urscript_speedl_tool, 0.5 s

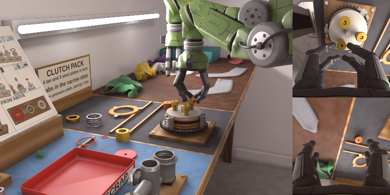R 107 250 1184, -1 100 0, -14 0 -99, 126, tips 18 -74 147, 18 74 147, -18 74 147, -18 -74 147. L 144 286 925, 0 100 -1, -95 1 31, 27, tips 18 21 146, 18 -21 146, -18 -10 142, -18 10 143. Base. Camera 391, 0 29 96, 100 1 0

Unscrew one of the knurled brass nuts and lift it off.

speedl(in_tool([0.000, 0.000, 0.000, 0.00, 0.00, 0.00]), a=5) # right
rq_move(0) # right
set_thumb([0.000, 0.000, 0.000]) # right
set_index([0.000, 0.000, 0.000]) # right
set_middle([0.000, 0.000, 0.000]) # right
set_ring([0.000, 0.000, 0.000]) # right
speedl(in_tool([0.019, -0.030, 0.000, 0.00, 0.01, 2.12]), a=5) # left
rq_move(203) # left
set_thumb([0.000, -0.003, 0.000]) # left
set_index([0.000, 0.004, 0.000]) # left
set_middle([0.000, -0.015, 0.007]) # left
set_ring([0.000, 0.013, 0.007]) # left
set_base([0.000, 0.000, 0.000])
